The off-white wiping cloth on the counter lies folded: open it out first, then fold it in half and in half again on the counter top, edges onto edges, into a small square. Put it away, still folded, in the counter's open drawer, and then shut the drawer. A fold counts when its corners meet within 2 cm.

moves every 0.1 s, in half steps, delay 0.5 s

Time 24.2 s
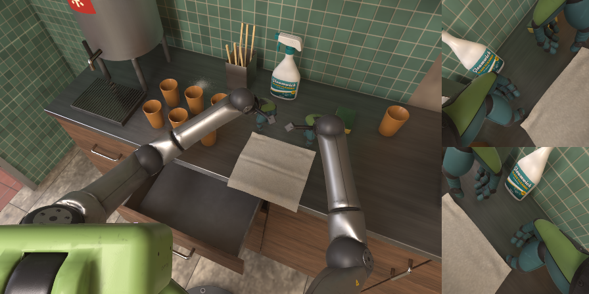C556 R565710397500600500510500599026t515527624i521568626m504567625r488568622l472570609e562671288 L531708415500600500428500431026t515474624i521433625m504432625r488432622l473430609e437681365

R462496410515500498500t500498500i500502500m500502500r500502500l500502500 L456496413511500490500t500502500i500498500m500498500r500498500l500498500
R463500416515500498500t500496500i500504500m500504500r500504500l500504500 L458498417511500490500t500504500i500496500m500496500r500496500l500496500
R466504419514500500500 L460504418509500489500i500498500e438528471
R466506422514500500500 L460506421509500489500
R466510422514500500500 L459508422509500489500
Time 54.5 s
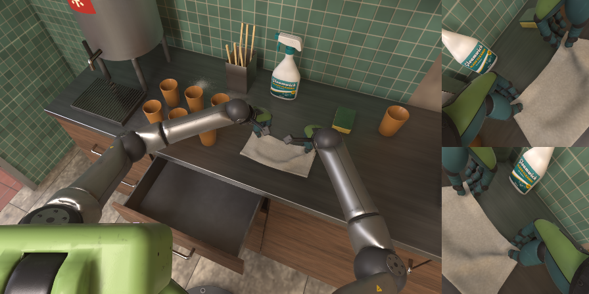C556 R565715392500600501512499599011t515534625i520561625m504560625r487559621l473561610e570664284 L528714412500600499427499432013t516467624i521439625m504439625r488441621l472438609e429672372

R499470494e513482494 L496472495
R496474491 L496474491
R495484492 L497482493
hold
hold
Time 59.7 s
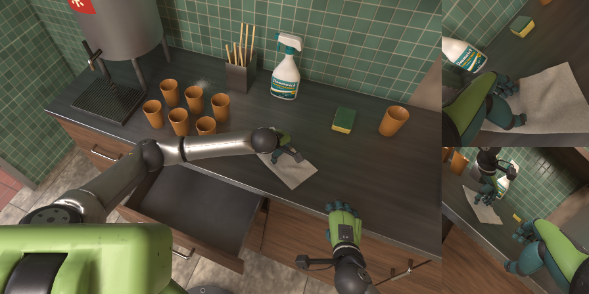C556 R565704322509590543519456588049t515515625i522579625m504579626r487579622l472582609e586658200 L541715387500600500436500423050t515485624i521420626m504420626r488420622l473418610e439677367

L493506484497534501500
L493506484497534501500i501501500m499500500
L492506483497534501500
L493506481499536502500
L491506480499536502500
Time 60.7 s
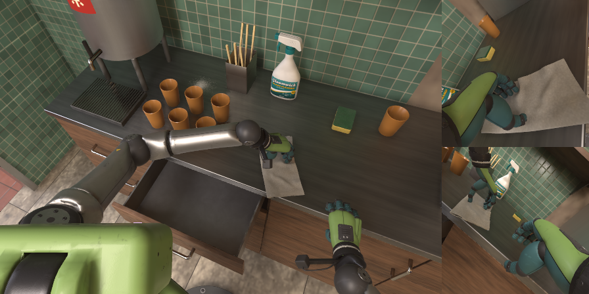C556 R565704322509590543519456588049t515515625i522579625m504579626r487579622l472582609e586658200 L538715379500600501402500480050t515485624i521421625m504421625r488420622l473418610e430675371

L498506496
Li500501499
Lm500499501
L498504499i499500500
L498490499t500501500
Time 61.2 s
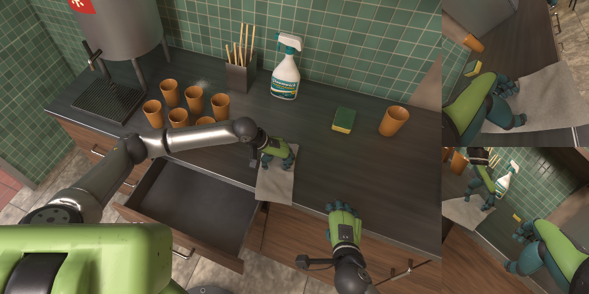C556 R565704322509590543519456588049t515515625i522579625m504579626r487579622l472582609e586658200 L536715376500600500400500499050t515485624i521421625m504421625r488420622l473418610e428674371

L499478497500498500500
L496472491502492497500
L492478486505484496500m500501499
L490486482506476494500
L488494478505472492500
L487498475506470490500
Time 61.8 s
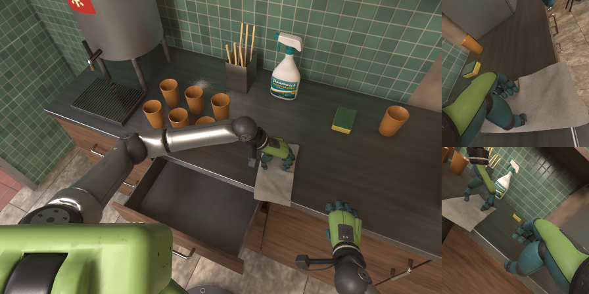C556 R565704322509590543519456588049t515515625i522579625m504579626r487579622l472582609e586658200 L536714376500600500400500499050t515486624i521421625m504420626r488420622l473418610e428673372

L487498475506470490500
L487498475506470490500
L487498475506470490500
L487498475506470490500
L487498475508470491500
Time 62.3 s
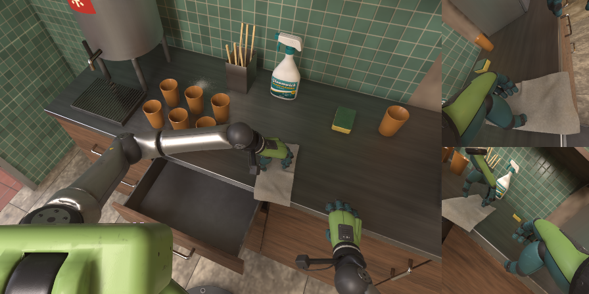C556 R565704322509590543519456588049t515515625i522579625m504579626r487579622l472582609e586658200 L534710371506600505402506479050t515486624i520421625m504421625r488420622l473418610e423677371

L488500474508470491500
L488500474506470490500e512526481
L487500475506470490500
L487498475508470491500
L490498475508470491500
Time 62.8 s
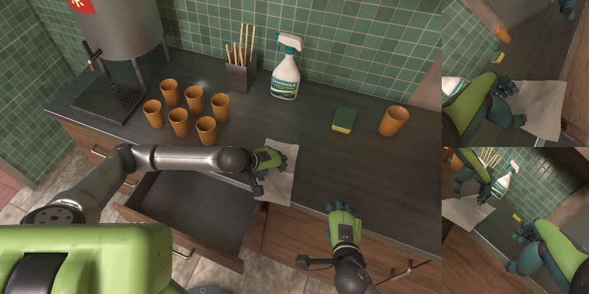C556 R565704322509590543519456588049t515515625i522579625m504579626r487579622l472582609e586658200 L530709365513598514414518453050t515486624i520421625m504421625r488420622l473418610e421685366

L490498475506470490500
L487500475505470492500
L489500476507470493500
L491500477507474493500e528516478
L493500481506480494500
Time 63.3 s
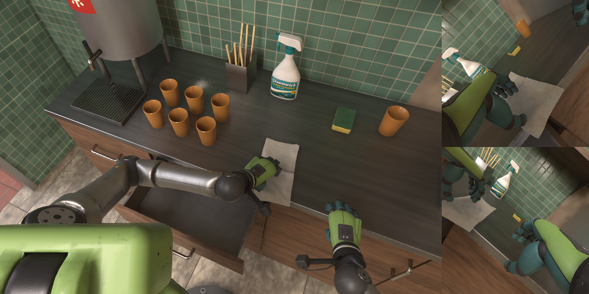C556 R565704322509590543519456588049t515515625i522579625m504579626r487579622l472582609e586658200 L527708358518595526435531430050t515486624i520421625m504421625r488420622l473418610e425693360

L496500491502488497500
L499500497
hold
hold
L504506490508496498500
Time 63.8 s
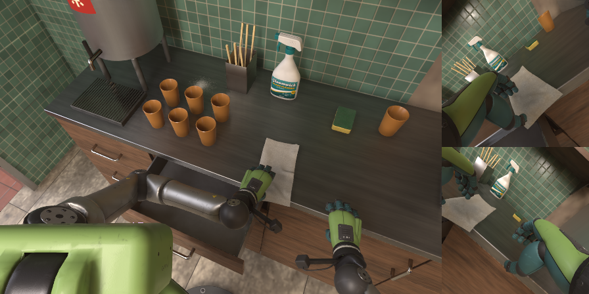C556 R565704322509590543519456588049t515515625i522579625m504579626r487579622l472582609e586658200 L524708352518592535456540419050t515486624i520421625m504421625r488420622l473418610e431698353

L507514481516494493500t500499500
L510522473523492491500
L510526473525490490500
L508532476528490489500e515524465
L505536484528490489500t500501500i501499500m500499500r500499500l500499500e503530457
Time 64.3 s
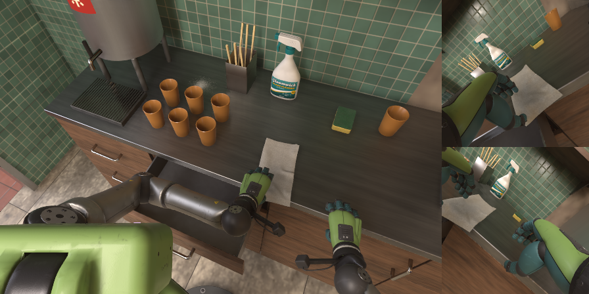C556 R565704322509590543519456588049t515515625i522579625m504579626r487579622l472582609e586658200 L524708351518591538461542418050t515486624i520421625m504421625r488420622l473418610e432699351

L504538493528490489500e497534453
L503536502525490490500e493530455
L506526513516494493500i500499500e491524466
L511514524507498497500e491516477
L512506526e495506492
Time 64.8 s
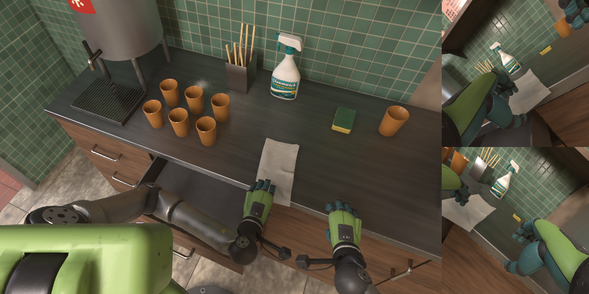C556 R565704322509590543519456588049t515515625i522579625m504579626r487579622l472582609e586658200 L526715346522577560473564428050t515486624i521421625m504420625r488420622l473418610e436705343

L509502523
L506498513
hold
hold
L502500501
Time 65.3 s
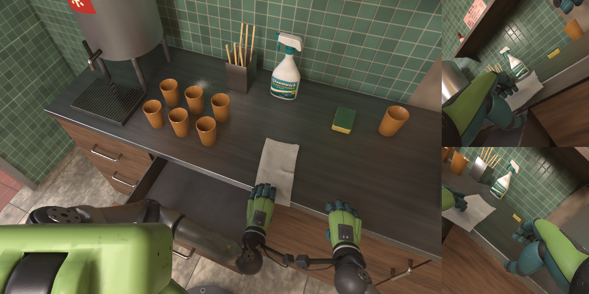C556 R565704322509590543519456588049t515515625i522579625m504579626r487579622l472582609e586658200 L529721350522567571480574436052t515486624i521420625m504420625r488419622l473417610e434710335

L502500504
L505500508
L505502510
L505500510
L504500509
L505500510
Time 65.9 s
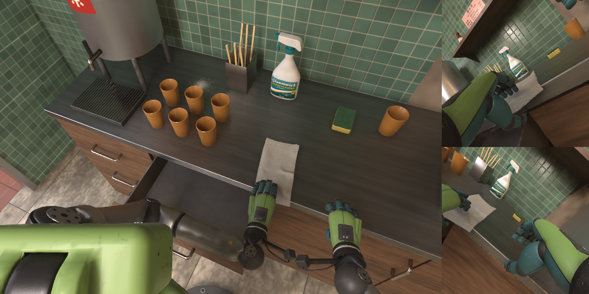C556 R565704322509590543519456588049t515515625i522579625m504579626r487579622l472582609e586658200 L530721352522567571480574436052t515486624i521420625m504420625r488419622l473417610e434710335

L505500510
L500500500
hold
Lt501497500
hold
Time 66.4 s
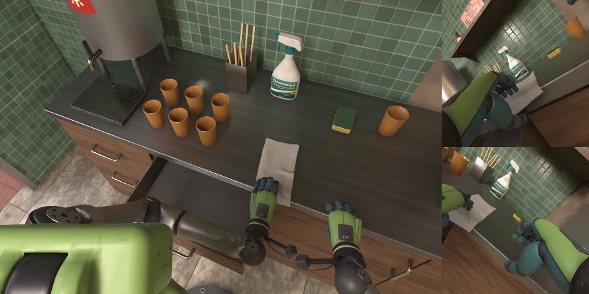C556 R565704322509590543519456588049t515515625i522579625m504579626r487579622l472582609e586658200 L531721355522567571480574436053t515487624i521420625m504420625r488419622l473417610e435709336

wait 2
L498500496i500501500m500501500r500501500
L497500493t501497500m500500501r500505500l500505500
L497498493t501492500i500504500m500502500r500506500l500506500
L497496493t501491499i500505500m500502500
L499494494t500499500i500502500r500502500l500499500
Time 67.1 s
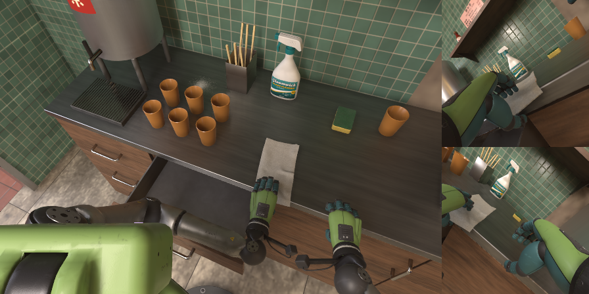C556 R565704322509590543519456588049t515515625i522579625m504579626r487579622l472582609e586658200 L531721355522567571480574436053t515488624i521420625m504420625r488419622l473417610e435709336

L499494494t499497500i500505500m500507500r500505500l500504500
L500496496500498500500i500505500m500510500r500505500l500503500
L498496496t500494500i500507500m500506500r500505500l500506500
L498494496t500496500m500505500r500505500l500504500
L498494496t500494500i500505500m500505500r500505500l500506500
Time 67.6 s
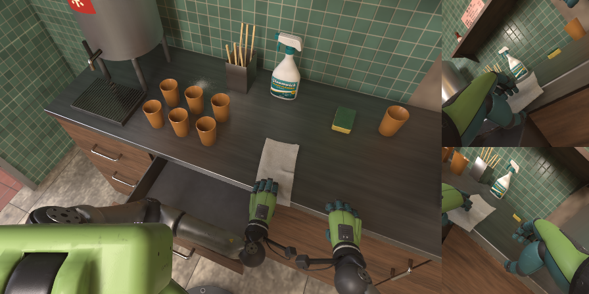C556 R565704322509590543519456588049t515515625i522579625m504579626r487579622l472582609e586658200 L530720353522567571480574436041t516479624i521424625m504422625r488425622l473423610e435710336

L500496496t500497500i500505500r500505500
L500496496t500494500i500505500m500505500r500505500l500505500
L499494494t500496500i500505500m500505500r500505500l500506500
L499494494t500496500i500505500m500505500r500505500l500506500
L498496496t500496500i500505500m500505500r500505500l500506500
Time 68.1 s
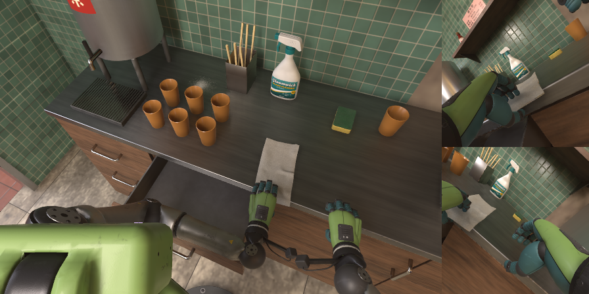C556 R565704322509590543519456588049t515515625i522579625m504579626r487579622l472582609e586658200 L530719352522567571480574436029t515475624i521431625m504432625r488433622l472429610e435710335

L498496496t500496500i500505500m500505500r500505500l500506500
L499496497t500496500i500505500m500505500r500505500l500506500
L499496497t500496500i500505500m500505500r500505500l500506500
L500496500t500496500i500505500m500505500r500505500l500506500
L500496500t500496500i500506500m500505500r500505500l500506499
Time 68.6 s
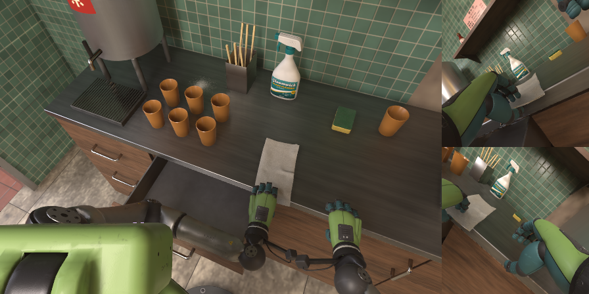C556 R565704322509590543519456588049t515515625i522579625m504579626r487579622l472582609e586658200 L530717351522567571480574436015t515469624i521439625m504439625r488440622l472438610e435710335

L500494500t500495500i500506500m500505500r500506500l501506499
L500492500t500495500i500506499m500505500r500505500
L503484507491500504500t500495500i500506499m500505500
L505476510480500506500t500494499
L506470513474500507500t500488496i499508497m500503498e515490510
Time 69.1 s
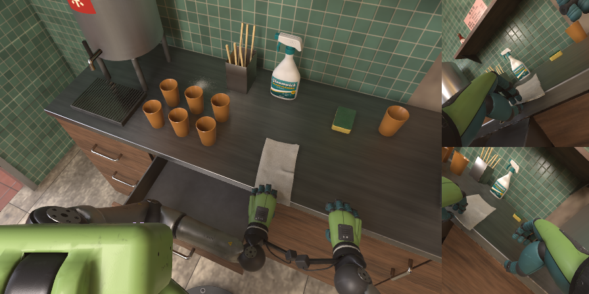C556 R565704322509590543519456588049t515515625i522579625m504579626r487579622l472582609e586658200 L529716350522567571480574436001t515463624i521446626m504447626r487448622l472447610e435710335

L506472513474500507500t501480493i498512496m500505497
L505482508485500505500t502475490i497515494m500506496
hold
Li499515494
Lt505475490
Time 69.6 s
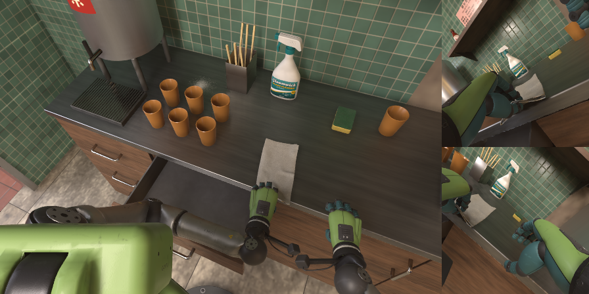C556 R565704322509590543519456588049t515515625i522579625m504579626r487579622l472582609e586658200 L530712352519576562478565427000t515462625i522449626m504451626r487453622l473451609e437709336

hold
hold
L503492514491500504500
L508484529480500506500
L513478544474500507500
L516474553470500510500
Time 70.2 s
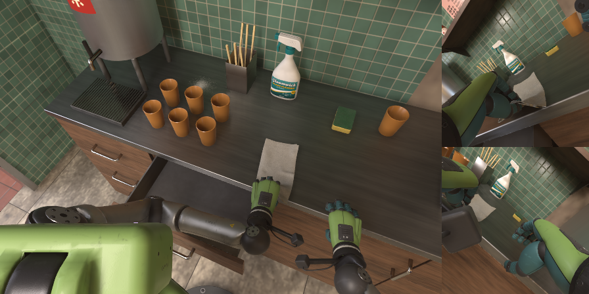C556 R565704322509590543519456588049t515515625i522579625m504579626r487579622l472582609e586658200 L531709352517581557476559423000t513462625i518449626m503451626r487453622l473451609e439708336

L519476559470500510500e530472524
L521480565470500510500e531468526
L521486568470500510500e530468524
L521492568471500508500e531468522
L519500567470500507500
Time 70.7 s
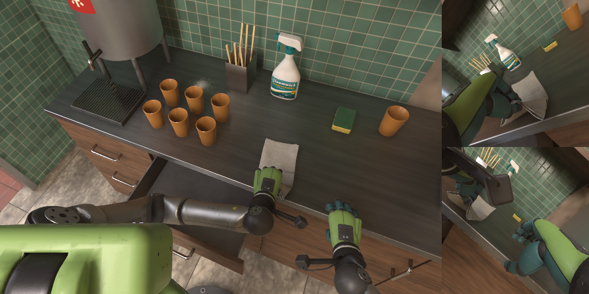C556 R565704322509590543519456588049t515515625i522579625m504579626r487579622l472582609e586658200 L534705362511592538473539412000t513462625i518449626m503451626r487453622l473451609e443705339

L519508567469500509500
L517518563477500507500
L517524556488500504500
L513524544494500501500
L509520531
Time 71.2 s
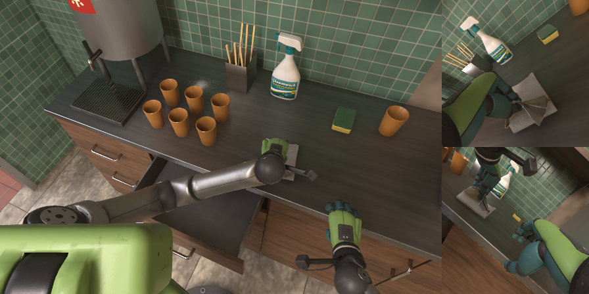C556 R565704322509590543519456588049t515515625i522579625m504579626r487579622l472582609e586658200 L539703378504599513471513405000t513462625i518449626m503451626r487453622l473451609e452696345

L504512519
hold
hold
hold
hold
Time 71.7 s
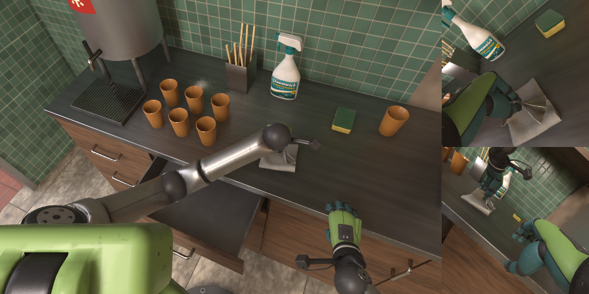C556 R565704322509590543519456588049t515515625i522579625m504579626r487579622l472582609e586658200 L542708391500600499470499405000t513462625i518449626m503451626r487453622l473451609e456690348

L500510500
L499518502
L500518504
L501514506
L502508508t504482493i502510496m501502498r500497500l499497501
L504502509t503490497i502505498m501500499r500496500l499496501
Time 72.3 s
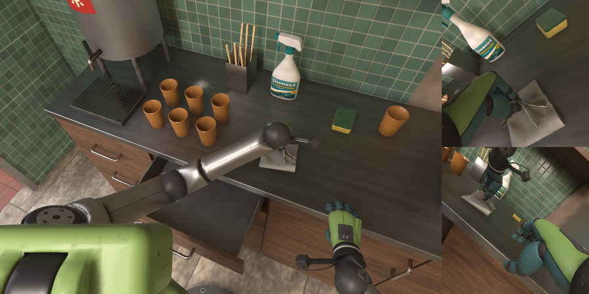C556 R565704322509590543519456588049t515515625i522579625m504579626r487579622l472582609e586658200 L543710392500600500470500404000t513462625i518449626m503451626r487453622l473451609e456691348

L507500511t502502499i502492501m501492500r500493500l499489501
L511502509t501497499i501497500m501496500r500496500l500496500
L518500505t501502499i501489500m501491500r500492500l500493500
L527500503t501509499i500488497m500490500r500493499l501492499e518476509
L533500504t501512499i500481498m500488500r500488500e520466517
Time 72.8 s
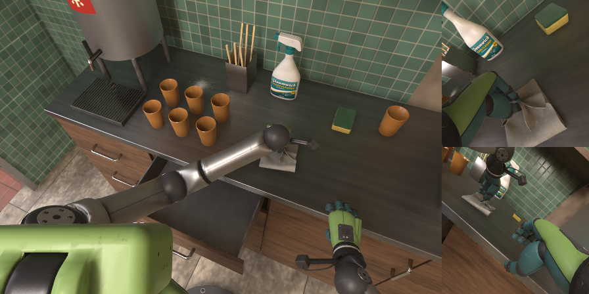C556 R565704322509590543519456588049t515515625i522579625m504579626r487579622l472582609e586658200 L543713393500600500470500404000t514462625i521450625m503451625r488451622l472449609e456691348

L532500509t500509500i500489499l500493500e520462517
L533500511i500496501r500493500l500494500e524460515
L530498519i500502501m500499500r500497500e524456515
L527496524e525454513
L526494526500500500500t500499500e525454509
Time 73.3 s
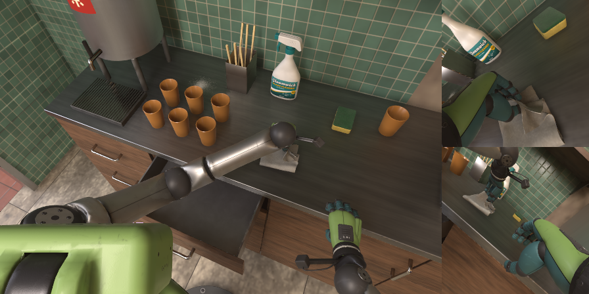C556 R565704322509590543519456588049t515515625i522579625m504579626r487579622l472582609e586658200 L549713395500600500470500404017t515469624i521437624m504437625r488440621l473437609e460685349

L526496526e527454505
L524496529e527454503
L515486526e518458505
L507476516e507466511
L497470505e490478520
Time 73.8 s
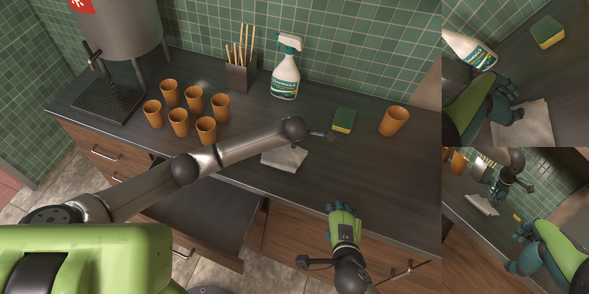C556 R565704322509590543519456588049t515515625i522579625m504579626r487579622l472582609e586658200 L557713401499600500470500404025t515473624i521433625m504433625r487433622l472431609e467673353

L490470496e481486523
L492480495e485492516
hold
hold
hold
